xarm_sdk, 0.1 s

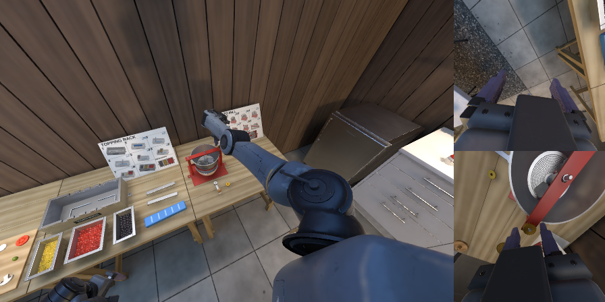R 419 -739 1032, 1 0 -100, 99 -12 1, 43. L 569 59 1015, 0 0 -100, 0 -100 0, 94. Base. Head -74 48. Camera 182 -76 1749, 19 -64 -74, -96 -28 0
right.set_servo_cartesian([419.5, -738.9, 1031.5, 179.7, 0.0, 83.3])
right.set_gripper_position(393)
left.set_servo_cartesian([568.6, 58.9, 1015.1, 180.0, 0.0, 0.0])
left.set_gripper_position(850)
base.move(0.0, 0.0, 0.0)
head.move(-73.9, 48.0)

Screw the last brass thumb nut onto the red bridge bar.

right.set_servo_cartesian([414.6, -735.3, 1045.7, 180.3, 0.0, 87.8])
left.set_servo_cartesian([568.8, 58.9, 1015.3, 180.0, 0.0, 0.0])
head.move(-73.7, 48.0)
